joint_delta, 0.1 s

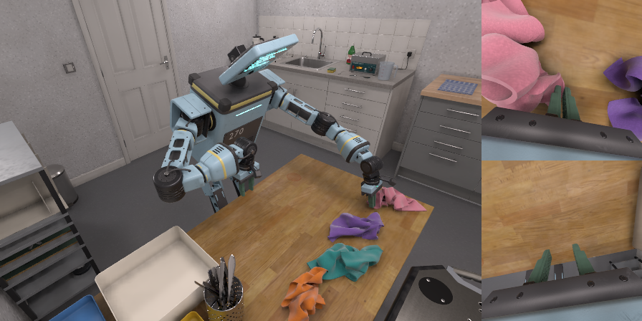R joints 90 54 -77 140 79 -97 85, 315 -203 942, 0 0 -100, -1 -100 0, 42. L joints 88 18 -82 35 73 -59 15, 686 269 770, 24 -1 -97, -5 -100 0, 5. Torso joints 454. Base. Camera 931 -813 1651, -61 58 -54, 71 71 -4

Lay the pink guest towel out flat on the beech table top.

R498501499500499501499500 L502573486645473505576502 T501 B500500500
